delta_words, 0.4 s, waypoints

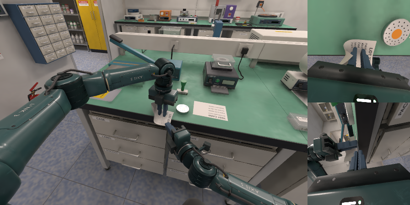R 59 408 367, -35 14 93, 11 99 -11, 2. L 39 403 443, 1 100 -1, 89 -1 -46, 13. Head 15 38. Camera 1266, 0 61 79, 100 0 0

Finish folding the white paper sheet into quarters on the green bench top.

R right 2 near 9 tipaway 0 close 2 L left 3 down 12 away 3 tipaway 0 open 1
